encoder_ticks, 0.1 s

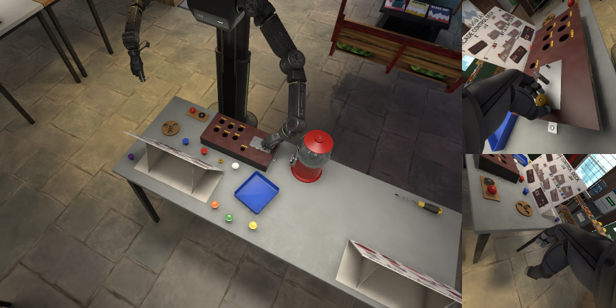R joints -13 63 -11 115 66 -45 -18, 397 -297 953, 0 0 -100, 76 65 0, 50, tips 13 8 104, 20 71 106, 5 71 105, -8 34 56, -18 33 50. L joints 24 56 -33 44 113 -65 -98, 439 504 875, 1 -2 -100, -58 81 -2, 24, tips 13 -21 105, 19 -57 105, 4 -56 105, -7 -33 48, -18 -34 44. Torso joints 880. Base. Camera 1252 720 2090, -47 -25 -84, -48 88 0
1904,2769,1917,3358,2798,1540,1849,50,13,8,104,20,71,106,5,71,105,-8,34,56,-18,33,50,2318,2689,1670,2548,3338,1314,930,24,13,-21,105,19,-57,105,4,-56,105,-7,-33,48,-18,-34,44,880,0,0,2048

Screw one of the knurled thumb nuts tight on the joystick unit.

1904,2769,1917,3358,2799,1539,1848,50,13,7,105,20,71,106,5,70,105,-8,34,56,-18,33,50,2317,2689,1670,2549,3338,1314,931,27,13,-18,104,19,-58,105,4,-58,105,-7,-33,48,-18,-34,43,880,0,0,2048
